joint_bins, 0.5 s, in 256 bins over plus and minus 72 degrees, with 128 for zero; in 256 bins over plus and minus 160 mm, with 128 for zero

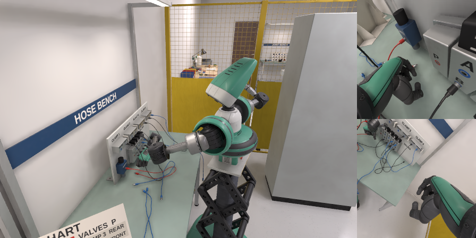R joints 100 116 -65 111 116 -87 -24, 288 -482 384, 0 0 -100, 91 42 0, 11, tips 17 29 107, 18 65 108, 7 44 74, -10 41 66, -22 39 59. L joints 68 26 -88 80 41 -103 152, 533 175 30, 23 -2 -97, 3 -100 2, 9, tips 17 -30 107, 18 -64 108, 6 -44 74, -10 -40 66, -22 -39 60. Torso joints 338. Base. Camera -275 1049 886, 46 -79 -40, -87 -50 -1

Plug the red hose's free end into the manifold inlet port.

128 128 128 128 128 128 128 27 128 128 128 128 128 128 128 128 128 128 128 128 128 128 128 128 125 125 124 127 128 134 22 128 128 128 128 128 128 128 128 128 128 128 128 128 128 128 128 128 128 128
